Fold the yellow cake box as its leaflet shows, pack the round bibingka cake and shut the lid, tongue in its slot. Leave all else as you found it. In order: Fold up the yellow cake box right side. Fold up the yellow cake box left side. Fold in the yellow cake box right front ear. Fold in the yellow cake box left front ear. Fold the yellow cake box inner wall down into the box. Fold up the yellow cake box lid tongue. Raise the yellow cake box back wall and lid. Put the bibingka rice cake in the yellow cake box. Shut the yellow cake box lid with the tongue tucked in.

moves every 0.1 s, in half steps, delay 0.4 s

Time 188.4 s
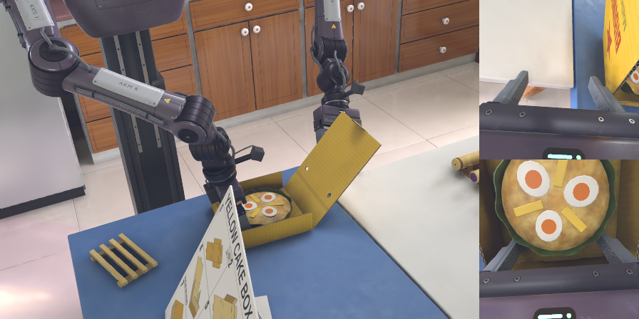C531 R482693496520598506531500405110e400594501 L544682533498566425411464471090e546571625

L454470487
L457476487
L460480487
L463484487
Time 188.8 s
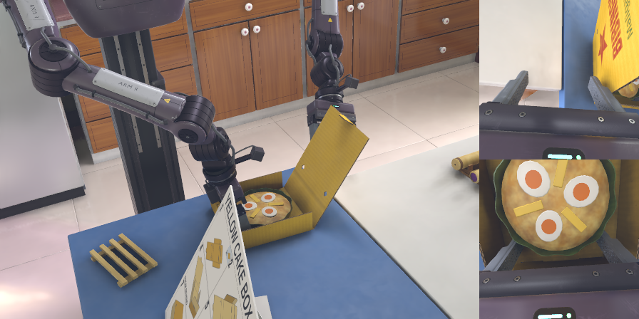C531 R482693496520598506531500405110e400594501 L539676531498566425411465471090e546568626

L464490489
L465494490
L467498492
L467502492
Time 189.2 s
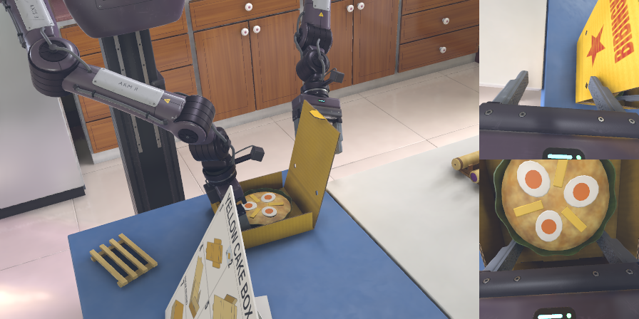C531 R482693496520598507531500405110e400594501 L531671528498566425411465471090e546566626

L472506492
L478508496e500514487
L483510499
L487508498
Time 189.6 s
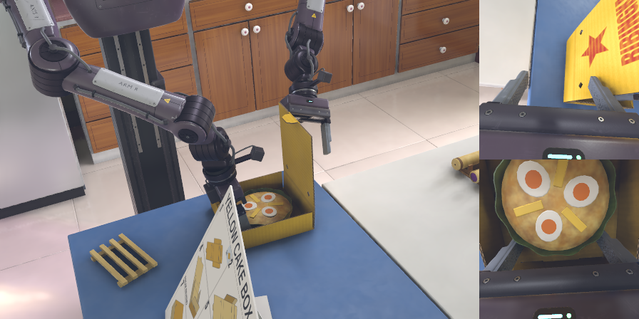C531 R482693496520598506531500405110e400594501 L523670526498566425411465471090e546569625

L492506499
hold
hold
L493502501
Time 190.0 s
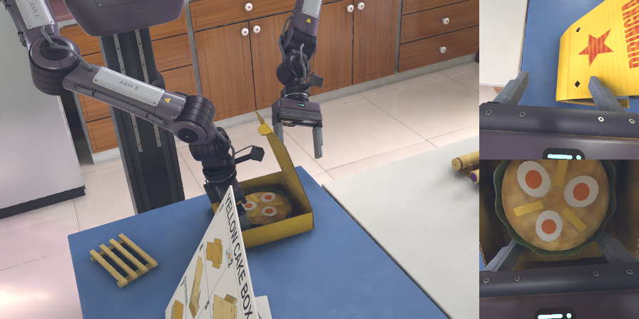C531 R482693496520598506531500405110e401594501 L518671524498566425411464471090e546571623

L489502499
L489502499
L492502499
R492494499 L492502499
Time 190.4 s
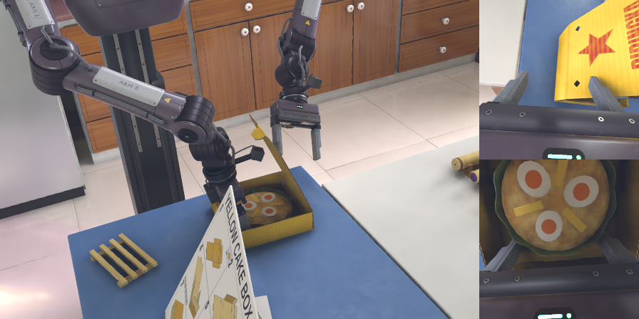C531 R482693496520598506531500405110e401594501 L517672524498566425411464471090e546572623

R487478498 L494502500
R487458498
R485444497
R479442497e475474474 L496502501
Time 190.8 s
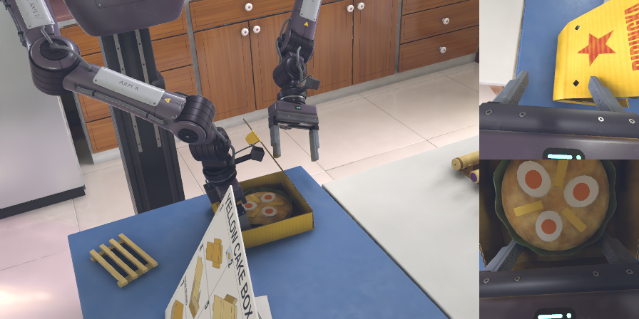C531 R482693496520598506531500405110e401594501 L516672524498566425411464471090e546573623

R470448496502500499500
R456466498504500489500 L496504501
R443488499507500481500 L496504501
R445506500505500485500 L494506500
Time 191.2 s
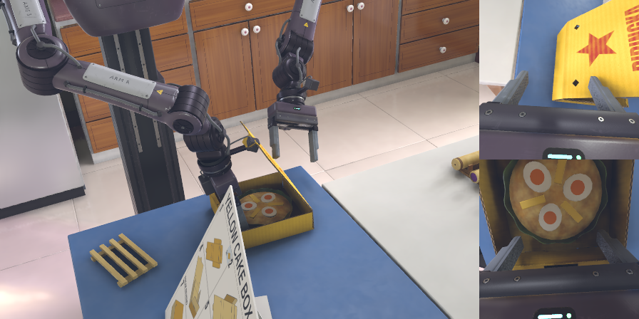C531 R479685495520598506531500405110e396591498 L516672523498566425411464471090e546574622

R460514503 L496508501
R482522507 L500510503
R498528507 L501512502
R505526506 L501512502
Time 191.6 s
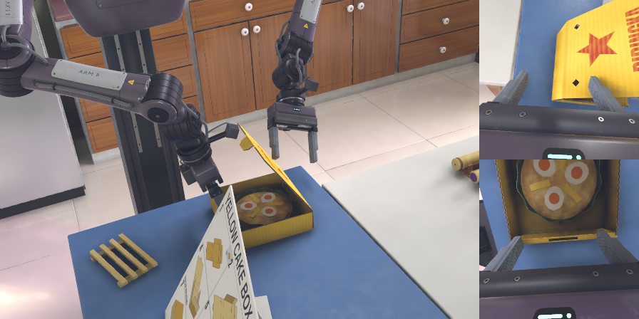C531 R470678494527596508531500405110e380589492 L515673523498566425411464471090e546574622

R505520503 L500512503
R503510503 L498514501
L498516501
L501516504
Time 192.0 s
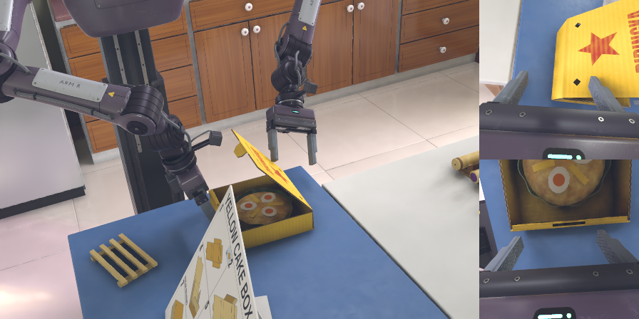C531 R466682495530595509531500405110e375591493 L515675523498566425411464471090e545576622

L503516503
hold
hold
hold
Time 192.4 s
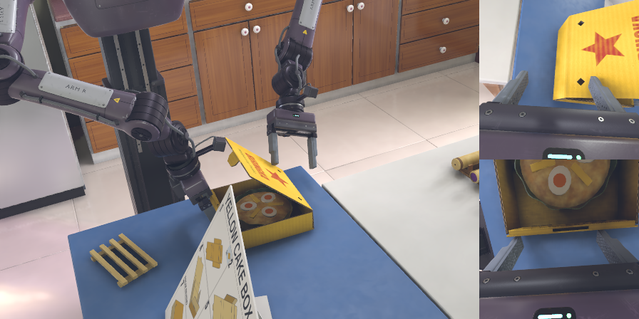C531 R467685495530595509531500405110e377593494 L515677523497566425411463471090e545578621

L504502505503500495500
L507502505503500492500
L510504505504500489500
L508506503505500488500
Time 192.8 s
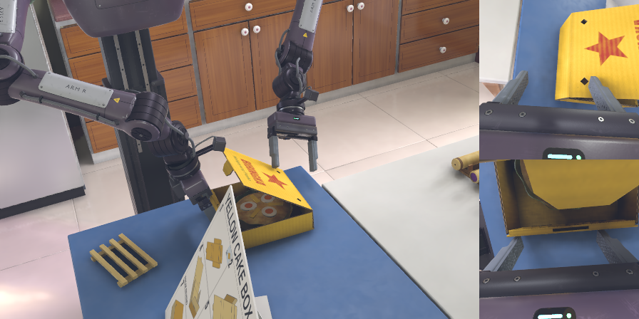C531 R467685495530595509531500405110e377593494 L515679523497566425412463471091e545579621

L507506505505500485500
L511506506505498485500
L512506508507498483500
L515506508507500481500
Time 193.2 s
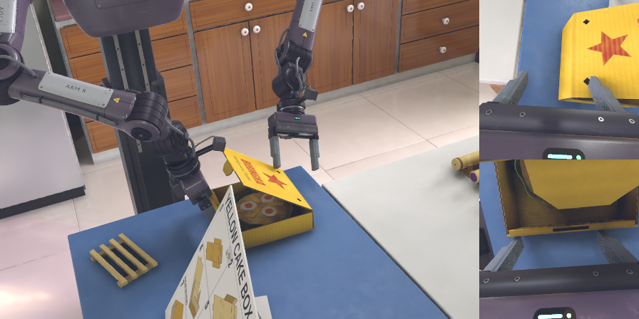C531 R467685495530595509531500405110e377593494 L516679523500567426410468471091e545579621

L515508508507500481500
L513508509507500483500
L509508508505500488500
hold
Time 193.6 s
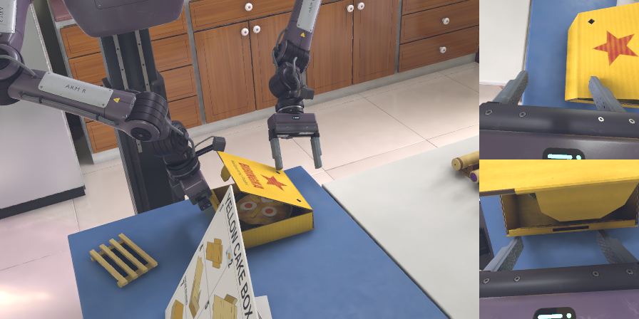C531 R467685495530595509531500405110e377593494 L518679524506568427408476470091e545579621

hold
hold
hold
hold
